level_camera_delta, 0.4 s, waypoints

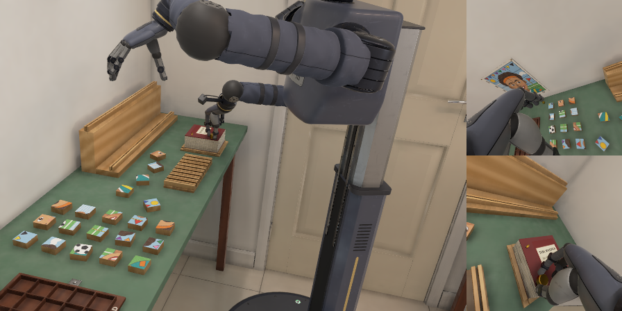R -29 613 1482, 0 100 0, -46 0 89, 6, tips 11 30 125, 21 58 124, 7 45 70, -10 42 62, -21 40 56. L -205 288 1035, 0 100 0, 99 0 16, 96, tips 15 12 123, 21 -106 124, 4 -106 125, -13 -107 122, -28 -104 102. Base. Camera 1470, 3 42 91, 100 -8 0

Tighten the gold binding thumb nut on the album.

R500500501500500500499t506498499i494504500m500500500r500500500l500500500 L500500500 B500500500
